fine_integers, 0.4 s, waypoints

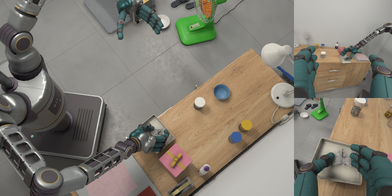R 803 -99 44, 46 47 -76, 84 -50 20, 60, tips 0 -48 232, 37 40 234, 0 40 234, -37 46 235. L 634 406 352, 47 -88 -7, -85 -48 23, 202, tips 0 120 232, 37 -117 234, 0 -117 234, -37 -117 234. Camera 816 -450 1796, -6 31 -95, 99 14 -2
80262,-9907,4424,-23760,-14711,-10119,5969,0,-4793,23222,3685,3992,23414,0,4006,23414,-3685,4597,23455,63408,40553,35159,16742,-7521,13606,20170,0,11957,23179,3685,-11692,23447,0,-11691,23447,-3685,-11690,23448

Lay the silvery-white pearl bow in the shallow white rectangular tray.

80147,-9852,5405,-23728,-14613,-10051,6637,0,-5207,23230,3685,4377,23415,0,4393,23416,-3685,5002,23459,63420,40628,35184,14745,-13919,18033,20170,0,11957,23179,3685,-11692,23447,0,-11692,23447,-3685,-11692,23447
